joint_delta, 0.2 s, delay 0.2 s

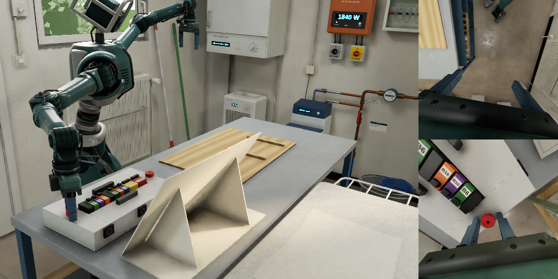R joints 107 123 -99 56 -101 89 -84, 11 -784 74, 0 -1 -100, 32 -95 1, 38. L joints 139 51 -114 81 -63 110 -117, 447 343 392, 0 0 -100, -57 82 0, 110. Torso joints 421. Base. Camera 213 -1745 624, 16 93 -34, 99 -16 4

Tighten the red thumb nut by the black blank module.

R477493499492524494020500 L501498501497501502499500 T498 B500500500
